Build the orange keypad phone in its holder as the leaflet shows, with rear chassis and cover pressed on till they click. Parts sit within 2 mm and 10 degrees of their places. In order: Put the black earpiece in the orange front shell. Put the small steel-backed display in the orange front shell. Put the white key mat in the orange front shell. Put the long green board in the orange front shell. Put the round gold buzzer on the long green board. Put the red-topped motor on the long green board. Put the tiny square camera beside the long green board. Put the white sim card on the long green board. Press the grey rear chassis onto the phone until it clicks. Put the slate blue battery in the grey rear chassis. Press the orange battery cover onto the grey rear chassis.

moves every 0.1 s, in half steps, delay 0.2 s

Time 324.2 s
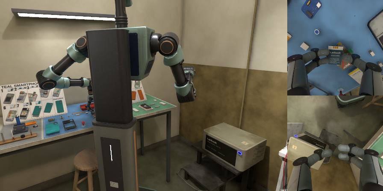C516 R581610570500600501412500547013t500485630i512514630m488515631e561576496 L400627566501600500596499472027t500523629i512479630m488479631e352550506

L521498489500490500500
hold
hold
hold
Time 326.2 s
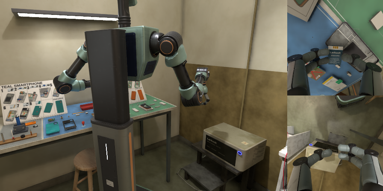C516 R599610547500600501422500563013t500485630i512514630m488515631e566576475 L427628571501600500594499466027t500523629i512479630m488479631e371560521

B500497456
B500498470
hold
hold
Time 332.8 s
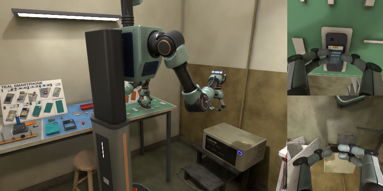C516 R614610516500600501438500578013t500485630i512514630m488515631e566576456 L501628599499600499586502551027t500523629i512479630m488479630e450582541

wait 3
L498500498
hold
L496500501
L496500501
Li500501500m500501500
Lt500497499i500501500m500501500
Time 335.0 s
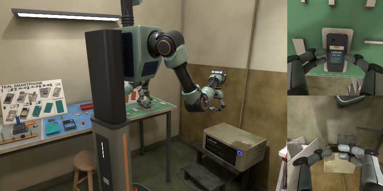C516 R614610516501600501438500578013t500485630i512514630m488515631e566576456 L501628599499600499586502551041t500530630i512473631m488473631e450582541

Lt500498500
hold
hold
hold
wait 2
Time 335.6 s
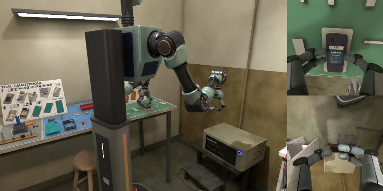C516 R614610516501600501438500578013t500485630i512514630m488515631e566576456 L501628599499600499586502551039t500529630i512473631m488472631e450582541

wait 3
L498484498502502498500
L496472499504506497500
L485470494504518497500
L472480490502528498500
L460488488500534500500
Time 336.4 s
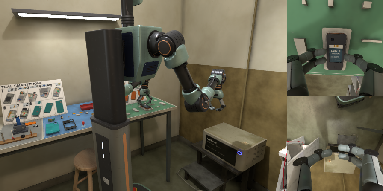C516 R614610516500600501438500578013t500485630i512514630m488515631e566576456 L501626599500600499587500550039t500529630i512473631m488472631e449582540

L450494489500536500500
L448496488500536500500
L450496489500536500500
L454496489500538500500
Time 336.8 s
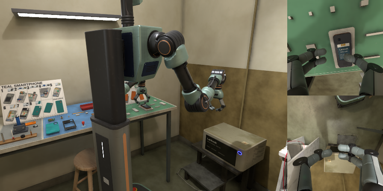C516 R614610516500600501438500578013t500485630i512514630m488515631e566576456 L493622596501600501596499528039t500529630i512473631m488472631e442583539

L456494491500536500500
L456496491500536500500
L456496491498536500500
L456498489498536500500
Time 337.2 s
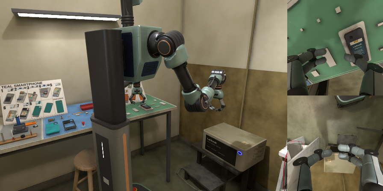C516 R614610516501600501438500578013t500485630i512514630m488515631e566576456 L485622594501600501600499506039t500529630i512473631m488472631e430582539

L454498489500534500500
L454498489500536500500
L454498491500536500500
L454498493500536500500
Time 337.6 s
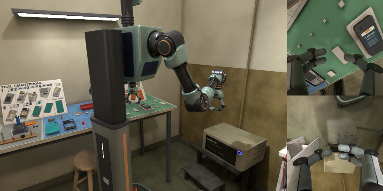C516 R614610516500600501438500578013t500485630i512514630m488515631e566576456 L474622592501600500597499477039t500529630i512472631m488472631e417579540

L454498493500534500500
L460498490500532500500
L466498491500528500500
L477498493500520500500
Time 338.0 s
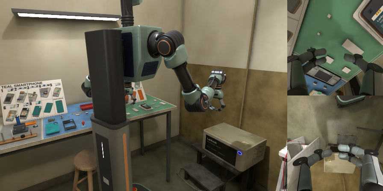C516 R614610516500600501438500578013t500485630i512514630m488515631e566576456 L464621590501600500588499453039t500529630i512472631m488472631e403573543

L485496494500514500500
L491496497
hold
hold
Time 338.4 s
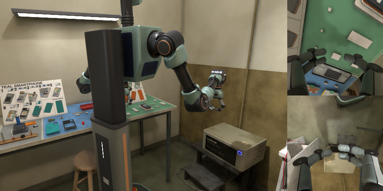C516 R614610516501600501438500578013t500485630i512514630m488515631e566576456 L459621589501600500581499441039t500529630i512472631m488472631e395567545

hold
B500500502
B500499510
B499499522
B499498535
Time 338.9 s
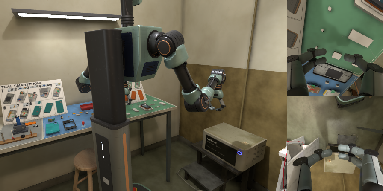C516 R614610516501600501438500578013t500485630i512514630m488515631e566576457 L458621589501600500579499439039t500529630i512472631m488472631e394567545

B498498547
B498497557
B498496565
B498495573
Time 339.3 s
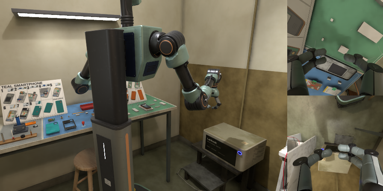C516 R610610526500600501432500574013t500485630i512514630m488515631e567576464 L450621587501600500584499445039t500529630i512472631m488472631e388567537

B497495579
B497496581
B498496583
B498495583
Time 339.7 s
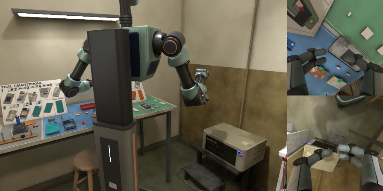C516 R596610552500600501418500557013t500485630i512514630m488515631e568576481 L427621577501600500593499465039t500529630i512472631m488472631e377567517

B497495579
B497495577
B498496570
B498497562
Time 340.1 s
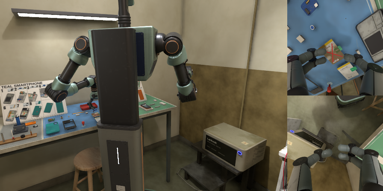C516 R575610577500600501407500536013t500485630i512514630m488515631e564576501 L404621562501600500599499487039t500529630i512472631m488472631e370566491

B498497552
B499498541
L502498498 B499498532
B500499519
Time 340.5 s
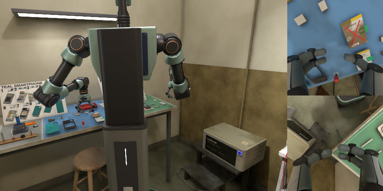C516 R557610590500600501402500521013t500485630i512514630m488515631e558576515 L391621547501600500600499504039t500529630i512472631m488472631e369566471

hold
hold
hold
hold
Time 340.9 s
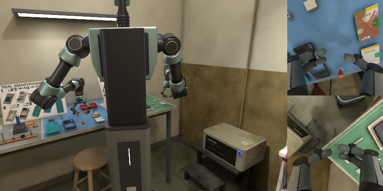C516 R548610596500600501401500513013t500485630i512514630m488515631e555576520 L386621540501600500599499512039t500529630i512472631m488472631e370567464

hold
L483500507500506500500t500504500i500496500m500496500
L464500516500514500500
L442502519500524500500m500497500
L428504517500528500500
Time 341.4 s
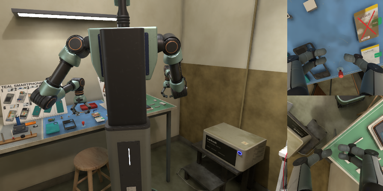C516 R548610596500600501401500513013t500485630i512514630m488515631e555576520 L385621540500600500599499510041t500529630i512472631m488471631e369566464

L422504516500530500500
L415502515500530500500
L417502513502528500500
L416502509502528500500
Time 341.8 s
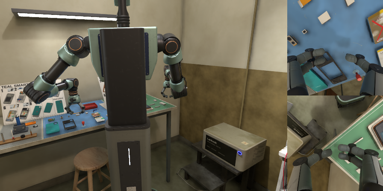C516 R548610596500600501401500513013t500485630i512514630m488515631e555576520 L371622544501600500600499492047t500532630i512469631m488469631e359558468

L418502505500528500500
L421500500500528500500
L422498494500528500500
L419500488502528502500
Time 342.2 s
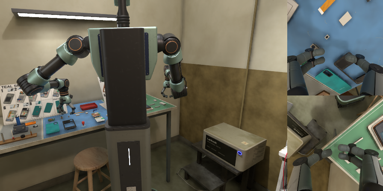C516 R548610596500600501401500513013t500485630i512514630m488515631e555576520 L353623546501600500596499472047t500533630i512469631m488469631e351548471

L417502484502528502500
L414502483500528502500
L416502482500528500500
L418502482500528500500
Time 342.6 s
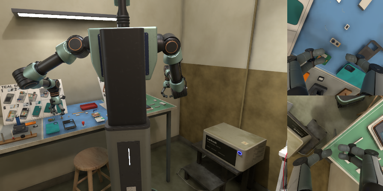C516 R548610596500600501401500513013t500485630i512514630m488515631e556576520 L336624545501600500588499453047t500533630i512469631m488469631e346540472

L422500478500526500500
L423498473500526502500
L425500471500526502500
L426504469500526502500
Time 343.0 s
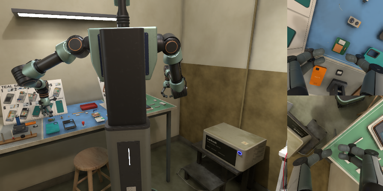C516 R548610596500600501401500513013t500485630i512514630m488515631e556576520 L320625542501600500579499439047t500533630i512469631m488469631e345537473

L433508470500522500500
L441508475500518502500
L454506479500514502500
L469502484500510502500
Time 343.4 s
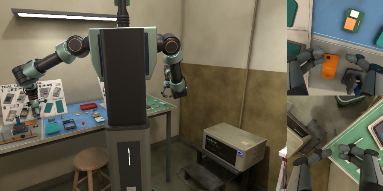C516 R548610596500600501401500513013t500485630i512514630m488515631e555576520 L304625536501600499567499426047t500533630i512469631m488469631e345538476

L486498490500506500500
L495498495
hold
L502498498500500502500
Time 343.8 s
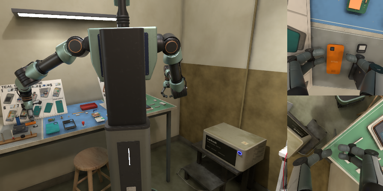C516 R548610596500600501401500513013t500485630i512514630m488515631e555576520 L295627532501600500560499420047t500533630i512469631m488469631e346540478

hold
hold
hold
L502496500
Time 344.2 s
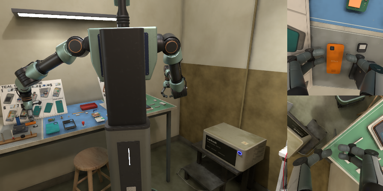C516 R548610596500600501401500513013t500485630i512514630m488515631e555576520 L295627532501600499559499419047t500533630i512469631m488469631e346540478

hold
L497496496
L491496491
L486496488
L484498486500502500500
L486500486
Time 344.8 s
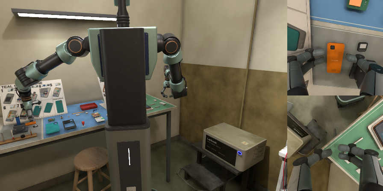C516 R548610596500600501401500513013t500485630i512514630m488515631e555576520 L294627532501600500559499419047t500533630i512469631m488469631e346540479

L488504486
L488504488
L491506491
L495506495500502502500
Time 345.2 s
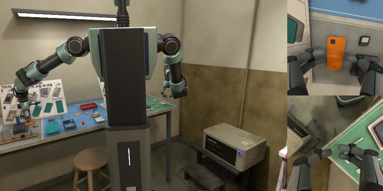C516 R548610596500600501401500513013t500485630i512514630m488515631e555576520 L290628529501600500559499419047t500533630i512469631m488469631e346540480

L497508494
L497510496
L500510498500500500500
L502508500
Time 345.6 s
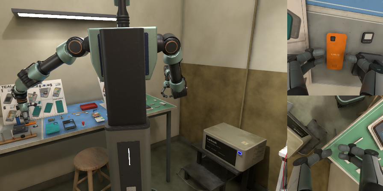C516 R548610596500600501401500513013t500485630i512514630m488515631e555576520 L289630528500600499558499418047t500533630i512469631m488469631e347542482

L502504498
hold
hold
hold
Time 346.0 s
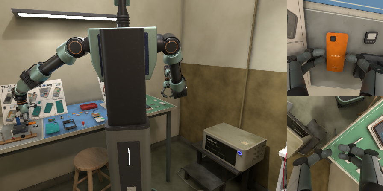C516 R548610596500600501401500513013t500485630i512514630m488515631e555576520 L288632528500600499558499418047t500533630i512469631m488469631e348543484

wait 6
L504496499
hold
hold
L502496498
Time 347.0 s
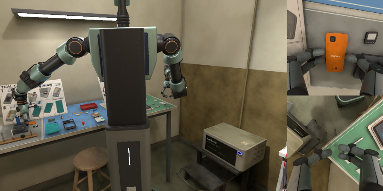C516 R548610596500600501401500513013t500485630i512514630m488515631e555576520 L289632528500600499558499418047t500533630i512469631m488469631e348543484

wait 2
L504498497
L503498495
L503500495
L502502498
L502504500
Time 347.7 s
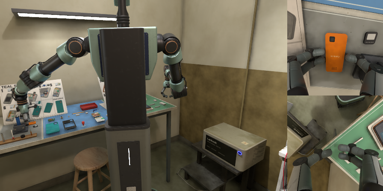C516 R548610596500600501401500513013t500485630i512514630m488515631e555576520 L289632528500600499558499418047t500533630i512469631m488469631e348543483

L502504500
hold
L502500498
hold
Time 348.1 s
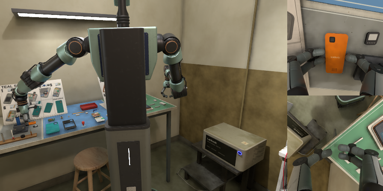C516 R548610596500600501401500513013t500485630i512514630m488515631e555576520 L289633528500600499558499418047t500533630i512469631m488469631e348544484

hold
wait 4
L502500500
hold
hold
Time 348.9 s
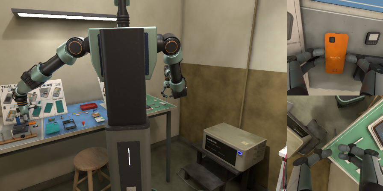C516 R548610596500600501401500513013t500485630i512514630m488515631e555576520 L289634528500600499558499418047t500533630i512469631m488469631e348544485

hold
Li500501500m500502500
Lt500496500i500505500m500505500
hold
Lt500501500i500501500m500500501
Lt500500499m500501500
Lt500499500i500501500m500502499
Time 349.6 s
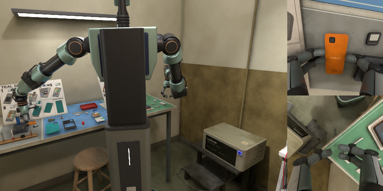C516 R548610596500600501401500513013t500485630i512514630m488515631e555576520 L289634528500600499558499418043t500531630i512471631m488471631e348545485

Lt500498499i500502499
Lt500496499i500503499m500503499
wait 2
L504494497
L504492497m500503500
L504490497
L504490499
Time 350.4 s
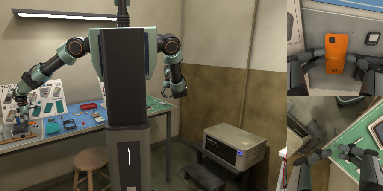C516 R548610596500600501401500513013t500485630i512514630m488515631e555576520 L289634528500600499558499418043t500531629i512471630m488471630e348544485

hold
hold
hold
hold
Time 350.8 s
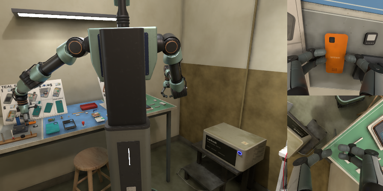C516 R548610596500600501401500513013t500485630i512514630m488515631e555576520 L289632528500600499558499418041t500530629i512472630m488472631e348544483

hold
Li500502500m500503499
hold
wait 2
L518484509
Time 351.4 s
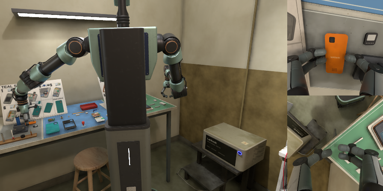C516 R548610596500600501401500513013t500485630i512514630m488515631e555576520 L289632528500600499558499418041t500530629i512472630m488472631e348544483

L534474521
L557472532500498500500
L576478537500496500500
L591480537500494500500
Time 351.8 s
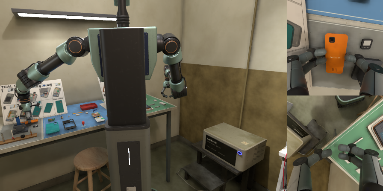C516 R548610596500600501401500513013t500485630i512514630m488515631e555576520 L293629531500600499558499418041t500530629i512472630m488472631e347542480

L594484532500490498500
L594490530502482498500
L591498526502474498500
L593500524500468500500
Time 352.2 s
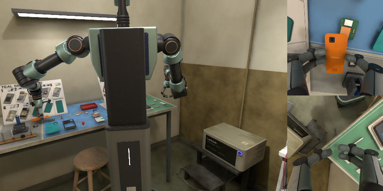C516 R548610596500600501401500513013t500485630i512514630m488515631e555576520 L311626539500600499562499422041t500530629i512473630m488472631e345538475

L592500522500464500500
L594498522500462500500
L596500520500462498500
L597500515500464498500
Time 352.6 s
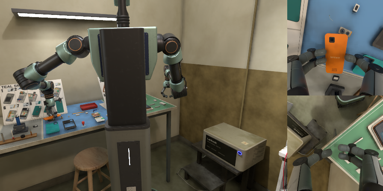C516 R548610596500600501401500513013t500485630i512514630m488515631e555576520 L328627544500600499576500435041t500530629i512473630m488472631e347542473

L597498509500464500500
L599496501502464500500t500497500i500502500m500504499
L600498493502464500500
L601498485500464498500
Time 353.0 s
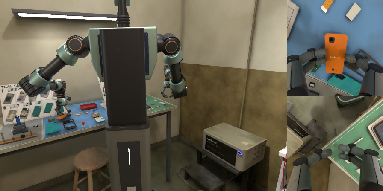C516 R548610596500600501401500513013t500485630i512514630m488515631e555576520 L350627548500600500592500461040t500530629i512473630m488473631e353551472

L598496479498464498500
L598498477500466500500
L597502475500466500500
L587502476500470500500
